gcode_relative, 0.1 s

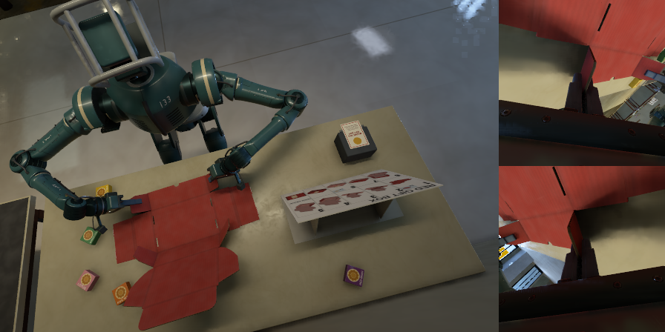R 365 -176 54, -15 63 -76, -10 -78 -62, 3. L 342 134 56, -4 -64 -76, 24 -75 62, 3. Base. Camera 691 303 962, -38 -1 -93, 20 97 -10

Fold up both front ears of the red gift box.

T1 G91 G1 X5.0 Y-1.2 Z0.7 A0.7 B4.0 C-3.1 S0.0
T2 G91 G1 X5.3 Y2.2 Z1.1 A-1.8 B3.4 C2.9 S0.0
